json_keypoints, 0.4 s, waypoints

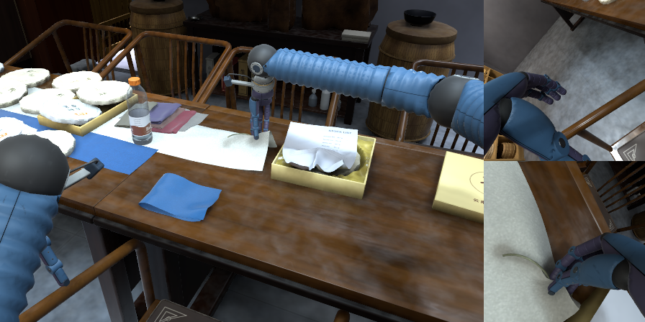R 683 -822 53, -14 37 -92, 31 -87 -39, 0, tips 15 36 144, 23 51 142, 6 50 143, -11 48 138. L 776 -96 181, 0 0 -100, -100 0 0, 116, tips 15 27 139, 23 -111 142, 6 -111 142, -11 -111 137. Camera 312 160 652, 33 -77 -55, -92 -39 0
{"right": {"points": [699.6, -865.9, 163.6, 680.3, -813.2, 57.0, 686.4, -830.6, 49.2], "thumb": [14.7, 36.0, 143.6], "index": [23.4, 51.0, 141.8], "middle": [6.2, 50.1, 143.2], "ring": [-10.8, 47.8, 137.6]}, "left": {"points": [776.7, -95.9, 301.1, 708.3, -95.6, 181.3, 844.5, -95.6, 181.0], "thumb": [15.1, 26.8, 138.8], "index": [23.1, -110.9, 142.2], "middle": [6.0, -110.8, 142.1], "ring": [-10.5, -111.5, 137.5]}}

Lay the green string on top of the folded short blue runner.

{"right": {"points": [699.0, -865.8, 176.7, 677.6, -807.0, 72.9, 688.2, -836.7, 59.5], "thumb": [14.7, 26.2, 144.1], "index": [22.9, 56.4, 142.2], "middle": [6.2, 56.4, 142.0], "ring": [-10.6, 56.6, 137.4]}, "left": {"points": [776.5, -95.8, 300.9, 708.2, -95.7, 181.0, 844.4, -95.7, 180.8]}}
